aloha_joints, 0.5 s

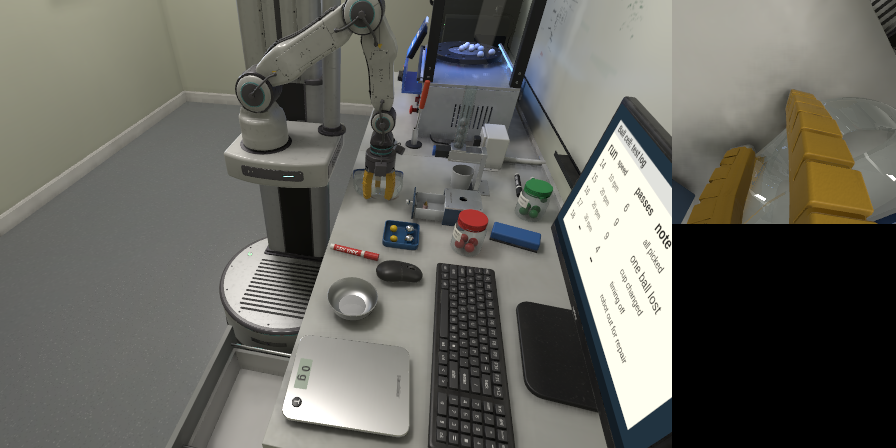R joints -92 49 124 6 114, 49 345 734, 0 0 -100, -39 -92 0, 50. Torso joints 446. Camera 1029 416 1397, -76 -16 -63, -20 98 0
[-1.599, 0.860, 2.169, 0.111, 1.996, 0.49, 0.446]

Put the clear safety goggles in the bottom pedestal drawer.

[-1.601, 0.842, 2.175, 0.124, 1.997, 0.17, 0.446]
